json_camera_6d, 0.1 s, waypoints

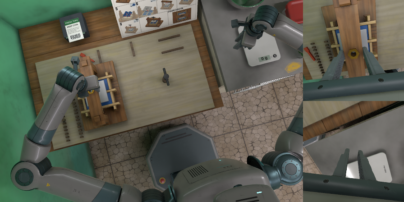R 401 -268 1066, 0 10 100, 26 -96 9, 24. L -269 -46 1011, -1 10 100, 97 -24 3, 52. Base. Camera 1199, 0 -10 -100
{"right": {"position": [0.401, -0.268, 1.066], "rotation": [-0.965, -0.261, 0.026, 0.262, -0.960, 0.094], "gripper": 0.024}, "left": {"position": [-0.269, -0.046, 1.011], "rotation": [-0.243, -0.966, 0.091, 0.970, -0.242, 0.028], "gripper": 0.052}, "base": [0.000, 0.000, 0.000]}

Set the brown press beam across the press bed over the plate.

{"right": {"position": [0.402, -0.268, 1.066], "rotation": [-0.965, -0.261, 0.025, 0.263, -0.960, 0.095], "gripper": 0.024}, "left": {"position": [-0.269, -0.045, 1.015], "rotation": [-0.251, -0.964, 0.089, 0.968, -0.250, 0.029], "gripper": 0.042}, "base": [0.000, 0.000, 0.001]}
